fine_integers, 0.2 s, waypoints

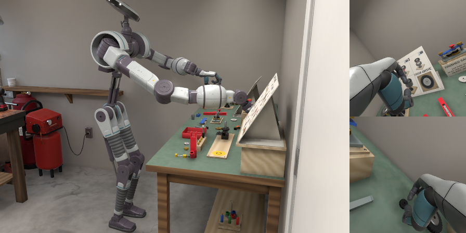R 968 -116 874, 3 -1 -100, 95 32 2, 6, tips 24 40 133, 27 77 136, 9 54 93. L 621 374 1052, 44 12 -89, -86 -24 -45, 7, tips 24 -39 134, 27 -77 135, 9 -54 93. Base. Camera 1062 -2058 1455, -30 92 -25, 95 30 0
96845,-11558,87396,18229,25274,173,559,2425,3954,13318,2663,7703,13556,887,5404,9305,62070,37392,105248,-21798,16649,-3995,651,2446,-3881,13366,2671,-7698,13542,857,-5444,9273,0,0,0

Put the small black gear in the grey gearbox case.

97043,-10865,86796,18167,25136,256,609,2395,3956,13386,2662,7711,13562,884,5427,9225,62068,37379,105295,-21801,16731,-3952,616,2454,-3855,13307,2659,-7683,13557,857,-5443,9316,5,26,3
